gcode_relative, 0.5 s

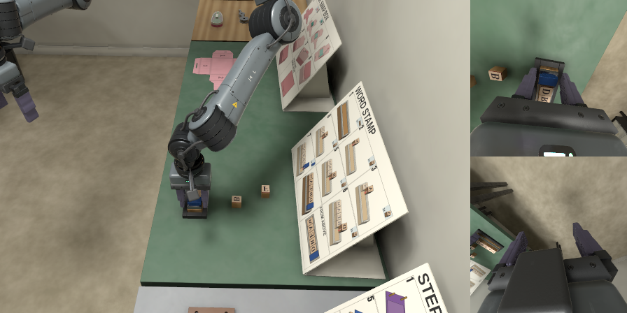R 525 -100 1021, 0 0 -100, 0 -100 0, 94. L 434 320 810, 0 1 -100, 43 -90 0, 48. Base. Camera 897 660 1552, -63 -30 -71, -45 89 1

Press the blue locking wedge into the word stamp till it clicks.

T2 G91 G1 X-2.7 Y-0.3 Z47.3 A-0.3 B-0.3 C0.0 S86.9
